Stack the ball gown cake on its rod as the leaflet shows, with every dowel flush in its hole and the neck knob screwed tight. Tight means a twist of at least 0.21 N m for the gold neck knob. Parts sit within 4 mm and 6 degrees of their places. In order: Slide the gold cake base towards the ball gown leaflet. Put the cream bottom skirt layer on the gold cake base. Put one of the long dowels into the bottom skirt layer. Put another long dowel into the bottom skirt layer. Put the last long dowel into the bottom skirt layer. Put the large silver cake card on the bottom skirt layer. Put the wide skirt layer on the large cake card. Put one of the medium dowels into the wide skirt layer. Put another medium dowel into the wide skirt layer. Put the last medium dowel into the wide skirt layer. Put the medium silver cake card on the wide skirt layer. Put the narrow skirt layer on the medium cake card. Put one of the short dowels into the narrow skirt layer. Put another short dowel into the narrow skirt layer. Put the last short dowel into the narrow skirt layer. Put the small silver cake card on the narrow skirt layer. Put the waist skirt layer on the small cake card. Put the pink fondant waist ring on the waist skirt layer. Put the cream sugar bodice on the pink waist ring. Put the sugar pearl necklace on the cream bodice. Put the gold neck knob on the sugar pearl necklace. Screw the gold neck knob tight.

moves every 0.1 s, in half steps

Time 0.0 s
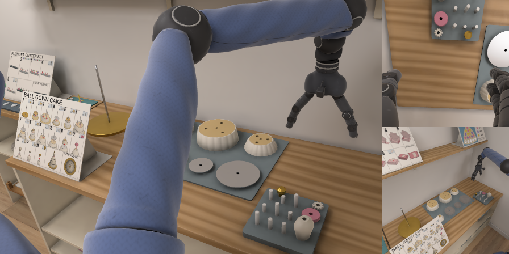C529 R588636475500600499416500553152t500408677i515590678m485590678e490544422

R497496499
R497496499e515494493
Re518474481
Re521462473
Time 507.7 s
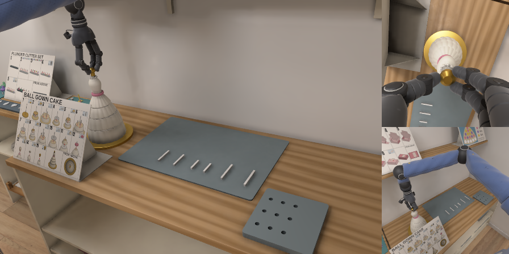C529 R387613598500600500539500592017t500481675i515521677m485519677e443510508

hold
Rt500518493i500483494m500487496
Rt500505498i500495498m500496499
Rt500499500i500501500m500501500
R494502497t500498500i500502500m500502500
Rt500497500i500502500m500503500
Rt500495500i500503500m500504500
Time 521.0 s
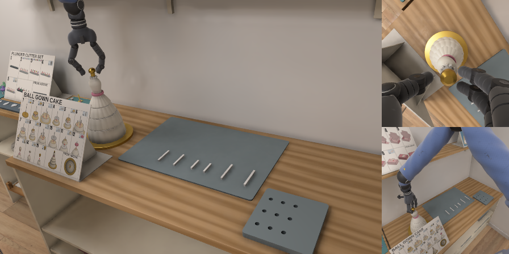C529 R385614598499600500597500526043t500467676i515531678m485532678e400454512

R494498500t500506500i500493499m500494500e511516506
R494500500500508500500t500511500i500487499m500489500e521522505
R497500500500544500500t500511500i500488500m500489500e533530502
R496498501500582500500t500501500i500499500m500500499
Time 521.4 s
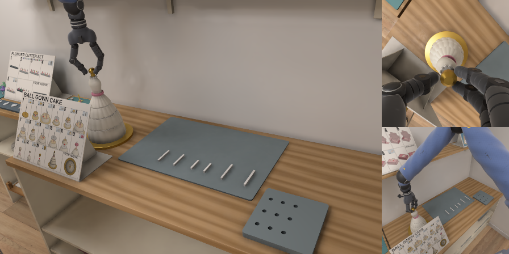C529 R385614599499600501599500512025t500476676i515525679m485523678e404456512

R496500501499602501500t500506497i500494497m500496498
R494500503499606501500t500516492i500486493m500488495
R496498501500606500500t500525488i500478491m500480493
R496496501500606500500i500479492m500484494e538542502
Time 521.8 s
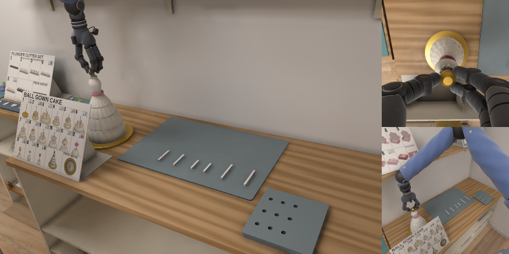C529 R385615600499600500580501440018t500480674i515523677m485519676e415465511

R497496500500608500500t500524489i500476492m500482494
R497496500500606500500
R499496501500606500500e534544501
R500496500499606501500t500525488
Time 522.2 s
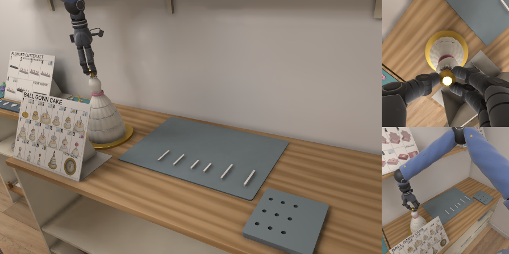C529 R386615600500600500514500401017t500480674i515521677m485518676e422473510

R499496499501606501500
R500496497500602500500e530542499
R500496497500600500500
R499496496500600500500e524538499
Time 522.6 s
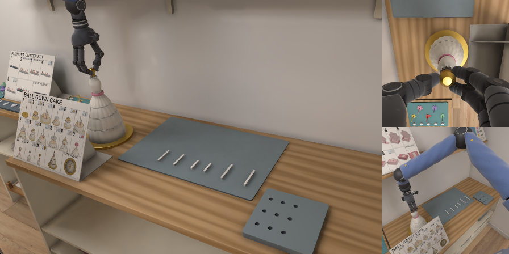C529 R387615600500600500441500419017t500480674i515521677m485518676e429481509

R500496494501602501500
R500496494501602501500e524542499
R499496493500600500500
R497496491500600500500e516536502
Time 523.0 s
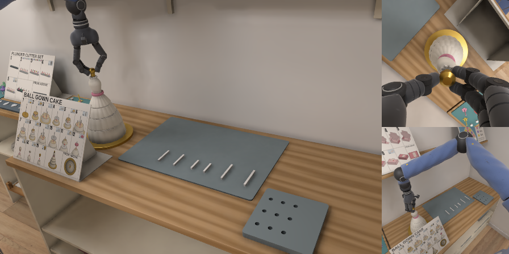C529 R387615600500600500400500491017t500480674i515521677m485518676e434489508

R496496493500600500500e517536500
R494496491499598501500e516538502
R494496491499598501500e514536500
R493496490500596500500e513536502
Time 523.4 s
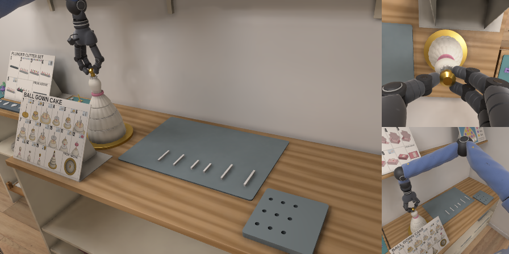C529 R388615599499600500421499561017t500480674i515521678m485518677e438495508

R492496491500596500500e510536504
R490496493500596500500e508532503
R489496491500596500500e506532506
R489496494499596501500e506532506
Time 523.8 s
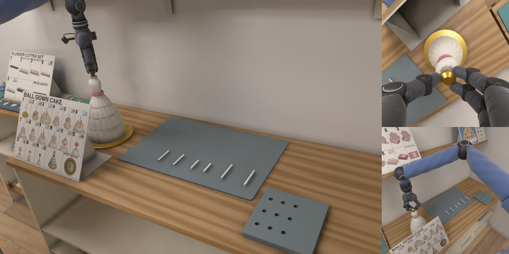C529 R387615598500600501472499596017t500481674i515522678m485519677e441502507

R487496496499596501500e506528503
R487496496500594500500e504530504
R489496497500574500500e501526507
R489494497499536501500e500516506
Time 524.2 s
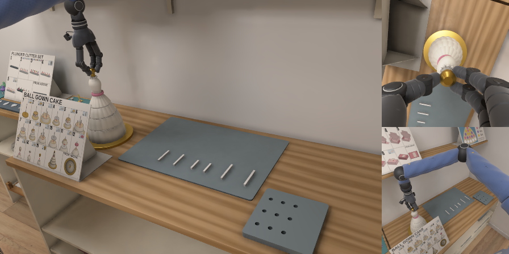C529 R387615598500600501537500593017t500481674i515522678m485519677e442507508

Re499508504
Rt500523489i500476490m500481492
R492496497500498500500
hold
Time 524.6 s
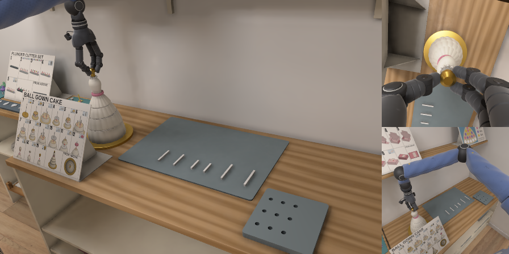C529 R387615598500600500541500591017t500481674i515522678m485519677e442507508

hold
Rt500512495i500487495m500490496
Rt500499500i500499500m500499500
Rt500498500i500501500m500501500
Rt500497500i500502500m500502500
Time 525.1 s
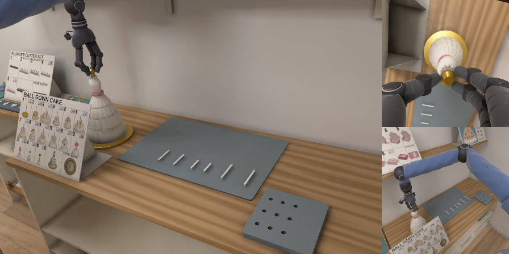C529 R386614598500600500541500591022t500479674i515525679m485522677e442507508

Rt500497500i500502500m500503500
Rt500492501i500507500m500508500
Rt500492501i500507499m500509500
Rt500493501m500509500
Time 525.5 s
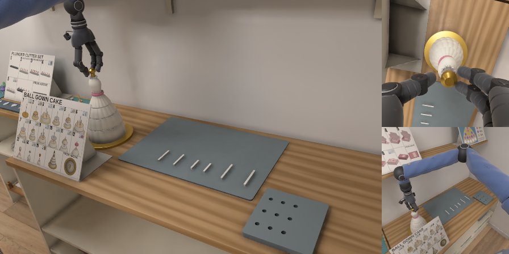C529 R386614598499600500541500591037t500471675i515531678m485530677e442507508

Rt500495502i500501500m500504501
Rt500497501m500500501
R497496500500478500500
R499496499500440500500m500499500e494488503
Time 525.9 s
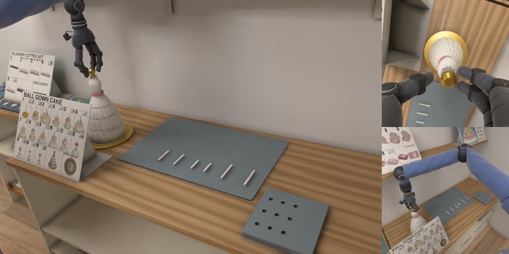C529 R386614598499600500529500596042t500468676i515532678m485532678e442507508

R499496499500414497500
R501498499500404497500e493474498
R500496500500404500500
R500496500500404500500
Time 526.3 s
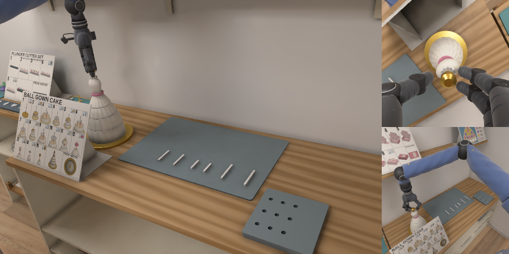C529 R387614598499600500468500595042t500467676i515532678m485532678e440501508

R500496503501404499500e489474503
R501498501500404497500
R499498501499402499500
R497496503500400500500e484472504
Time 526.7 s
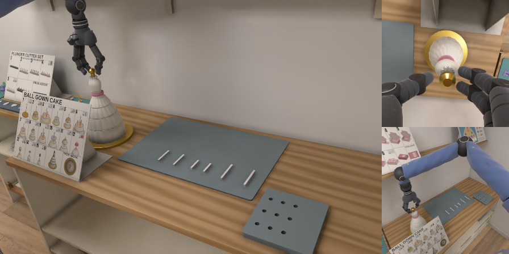C529 R387615598499600500409500541042t500467676i515532678m485532678e438496508

R497496503501400499500
R497496503501400499500
R496498504499400499500e480474508
R496498504499400499500
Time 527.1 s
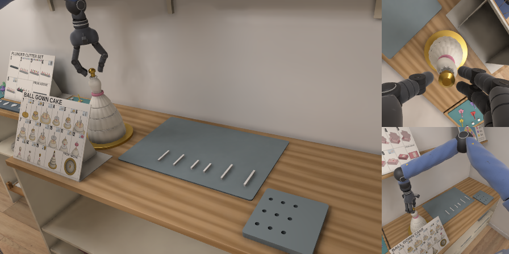C529 R387614599499600500405499468042t500467676i515532678m485532678e434488509

R494496503501400499500e477468505
R493498501501400499500
R494494500501400499500
R494496500500400500500e473468507
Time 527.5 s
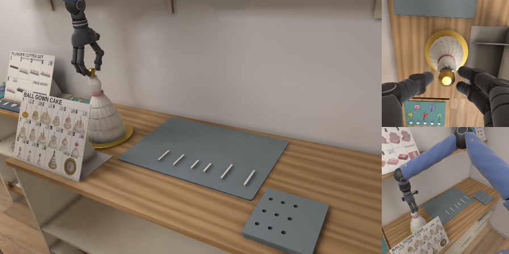C529 R387614600500600500453500412042t500467676i515532678m485532678e429481509

R493498498500396500500
R492498500501394499500
R493496498501396499500
R494496497500396497500e463464508
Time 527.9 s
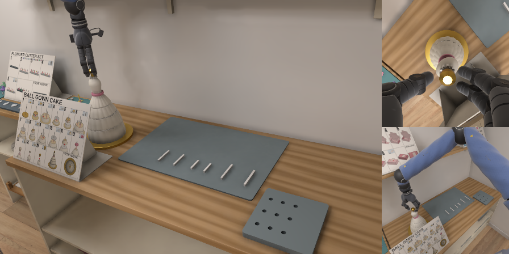C529 R386614600499600500529500404042t500467676i515532678m485532678e423473510

R493498496500394497500
R493496496500394500500
R496496496500396500500e463468505
R497496494500396500500
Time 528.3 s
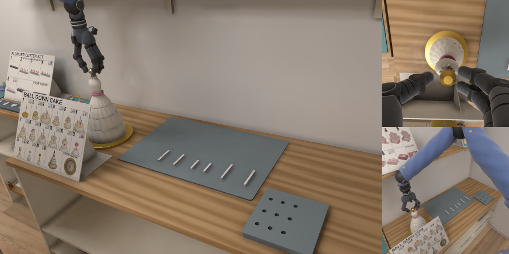C529 R385614599500600500583500445042t500467676i515532678m485532678e414464511

R494498494500394500500
R497496494501396499500
R497496494501396499500e453472509
R499496496500414500500
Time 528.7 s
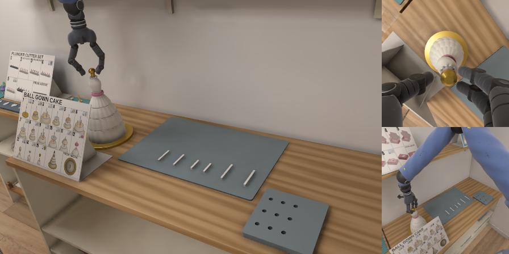C529 R385614598500600500596500528042t500467676i515532678m485532678e404456512

R497496497500456500500
R497498500
hold
hold
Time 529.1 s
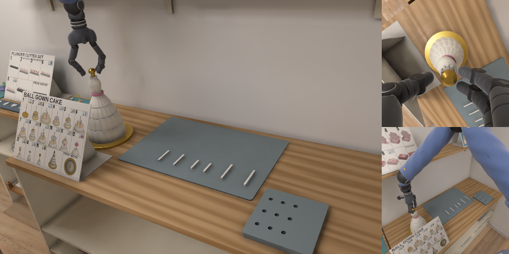C529 R385614598499600500592501539042t500467676i515532678m485532678e402455512

hold
Rt500503500i500496500m500496500e508512506
R496498499500506500500t500511500i500488500m500488500e518518505
R494500500500544500500t500511500i500488500m500488500e533530502
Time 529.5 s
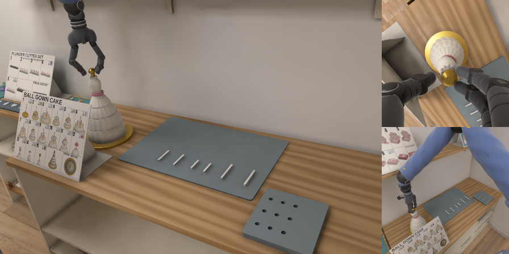C529 R385614598499600500594501534029t500474676i515526679m485525678e404456512

R494500503500584500500t500501500i500499499m500500499
R496500501500602500500t500502498i500496497m500498498
R496498501499606501500t500512494i500488495m500490495
R494496503500606500500t500524489i500479493m500481493e540542503
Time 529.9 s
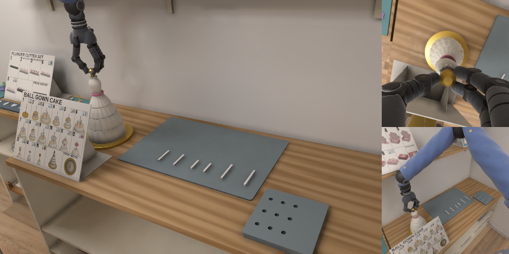C529 R385615599499600500592501460019t500480674i515523677m485520676e413463511

R496498501500604500500t500522489i500479492m500482493
R496496501500604500500t500524489i500477491m500481493
R497496503500606500500t500524489i500477491e534544501
R499496501500606500500
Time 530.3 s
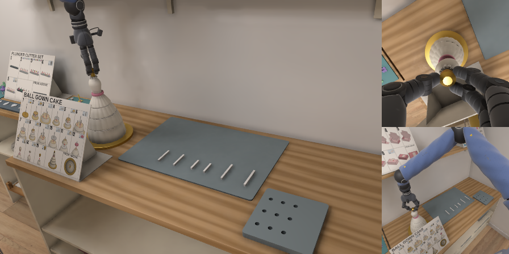C529 R386615600500600500537500407017t500480674i515522677m485518676e421471510

R500496500501606501500
R500496500501604501500e533544499
R501496499499604501500
R500496497499602501500e524540502
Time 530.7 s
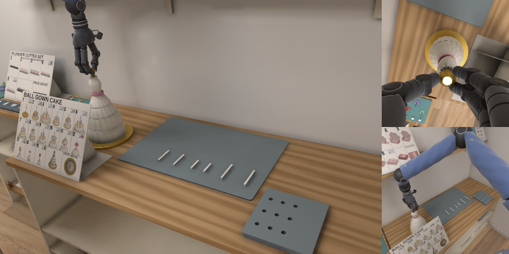C529 R386615600499600500461500408017t500480674i515522677m485518676e428480510

R500496497500600500500
R499496496500600500500
R500496494500602500500e523540498
R499496493500600500500
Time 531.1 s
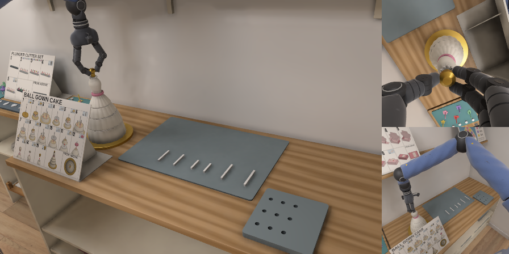C529 R387615600500600500408500460017t500480674i515522677m485518676e433488509

R497496491500600500500e518536499
R497496491501600501500e518536499
R496496490500600503500e517538500
R494496491499600501500e514536500
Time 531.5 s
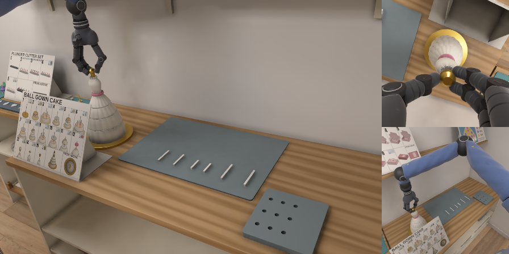C529 R388615599499600500406499533017t500480674i515522677m485518676e438494508

R494496491499598501500e511536503
R492496491500598500500e511538503
R492496491500596500500e510532502
R489496491499596501500e508534503
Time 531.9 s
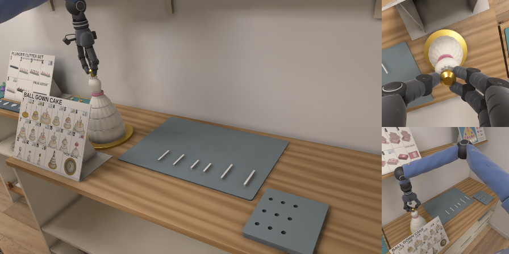C529 R387615598500600500452500588017t500481674i515522677m485518676e440501507

R487496493499594501500e506534506
R489496494500594500500e507528502
R487496496501594501500e506528503
R487496496501590501500e504528504
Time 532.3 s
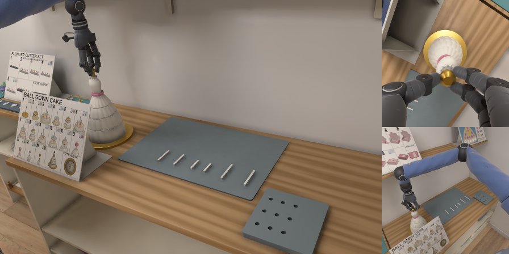C529 R387615598500600501521499598017t500481674i515522677m485519676e442506507

R489496497499560501500
hold
Ri500475490
R490494498500498500500
Rt500519492i500480493m500485495
Rt500507497i500492498m500494498
Rt500499500i500501500m500501500
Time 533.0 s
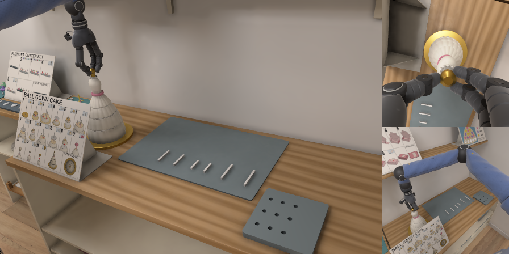C529 R387615598500600500539500592018t500481674i515523678m485519677e442508508

Rt500498500i500502500m500502500
Rt500497500i500502500m500502500
Rt500496500i500503499m500503499
Rt500492501i500506499m500507500
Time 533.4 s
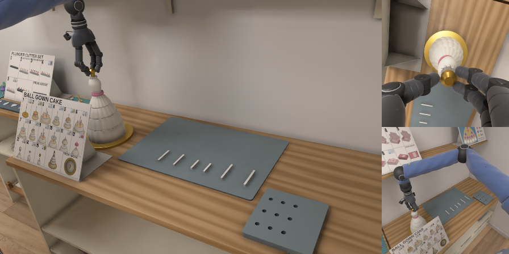C529 R386615598500600500539500592026t500477674i515527678m485524677e442508508

R494498500t500492502i500506500m500509501
Rt500493502i500503501m500508501
Rm500503501
R499498499500496500500t500497500
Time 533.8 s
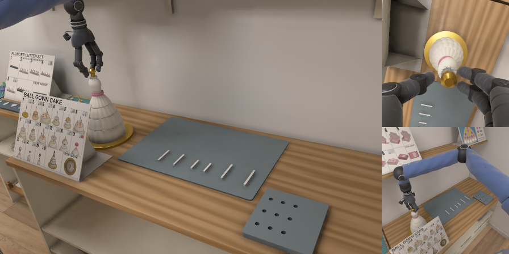C529 R386615598499600500538500592041t500469676i515532678m485533678e442508508

R499498499500464500500t500498500m500499500e489462500
R499498499501426499500e484444498
R499494499501406499500
R499496499500402500500
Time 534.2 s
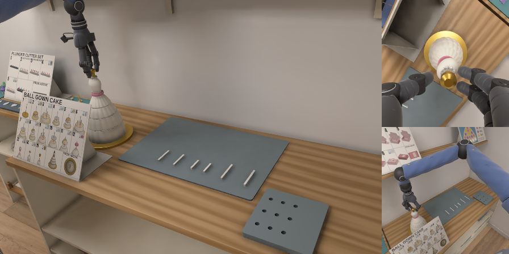C529 R386615598500600500493500600042t500467676i515531678m485532678e440500508

R501498501499402499500e489476503
R503498503499400499500
R500496503501400499500e486470503
R499498501501400499500
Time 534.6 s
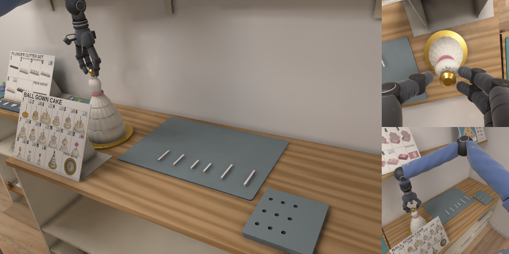C529 R387615598499600500428500569042t500467676i515531678m485532678e437494508

R499496501501402499500
R497496503499406499500
R497498503499412499500
R496498504500412500500
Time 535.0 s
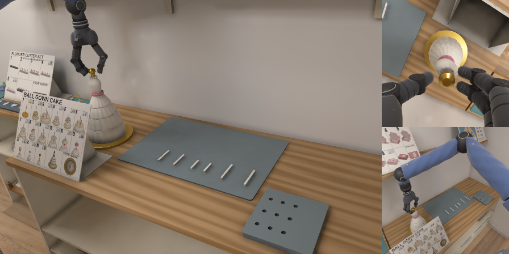C529 R387615599500600500400500506042t500467676i515531678m485532678e434488509

R496496504501408499500
R496496501501404499500
R494496500501400499500e476470507
R493498501499400499500
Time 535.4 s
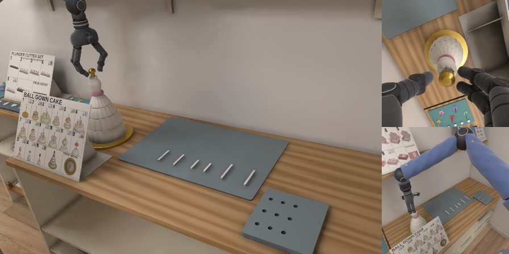C529 R387615600499600500421500439042t500467676i515531678m485532678e430482509

R493496501499398499500
R492496500500396500500e472468505
R494496500501396499500
R493496498501396499500
